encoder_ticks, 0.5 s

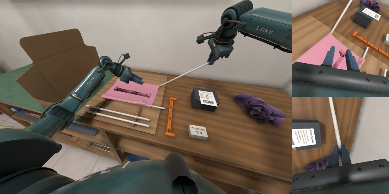R joints 108 19 -97 55 -95 81 -71, 679 -174 232, 45 -10 -89, 86 31 40, 9. L joints 46 38 -25 87 -93 74 -41, 581 180 115, 36 -74 -57, -90 -43 0, 30. Torso joints 256. Base. Head 15 42. Camera 110 22 431, 72 19 -67, 26 -97 0
3282,2263,942,2669,965,2968,1240,9,2573,2477,1765,3037,993,2893,1585,30,256,0,0,2048,2219,2525

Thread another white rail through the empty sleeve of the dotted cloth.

3183,2418,986,2785,996,2826,1255,0,2573,2477,1765,3038,994,2893,1585,30,256,0,0,2048,2219,2524
